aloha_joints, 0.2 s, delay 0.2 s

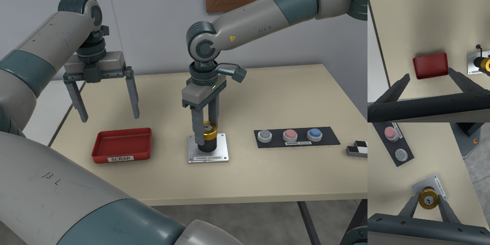R joints 107 -2 -111 79 -69 73 40, 601 119 55, 0 0 -100, -58 81 0, 58. L joints 96 44 -85 79 92 -100 17, 695 352 127, 0 0 -100, -31 -95 0, 128. Torso joints 577. Camera 48 327 563, 76 -20 -62, -32 -94 -8
[1.679, 0.767, -1.483, 1.373, 1.611, -1.742, 0.299, 1.00, 1.865, -0.043, -1.937, 1.380, -1.200, 1.268, 0.692, 0.45, 0.577]

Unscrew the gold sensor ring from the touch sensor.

[1.679, 0.767, -1.484, 1.373, 1.611, -1.742, 0.299, 1.00, 1.802, -0.021, -1.843, 1.377, -1.286, 1.347, -0.313, 0.37, 0.577]
